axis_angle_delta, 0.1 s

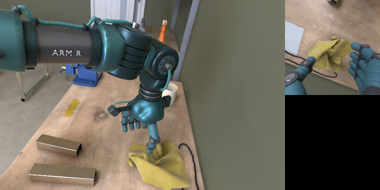R 401 -519 147, 0 0 -100, 86 52 0, 79, tips 0 -50 144, 35 47 146, 12 47 146, -12 47 146, -35 47 146. Camera 10 -494 552, 83 -1 -56, 7 -99 13

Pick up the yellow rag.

position: 0.0 -0.3 -0.3; rotation: 0.00 0.00 -1.00 1.5; gripper: 8.0; thumb: 0.0 0.0 0.0; index: 0.0 0.0 0.0; middle: 0.0 0.0 0.0; ring: 0.0 0.0 0.0; little: 0.0 0.0 0.0
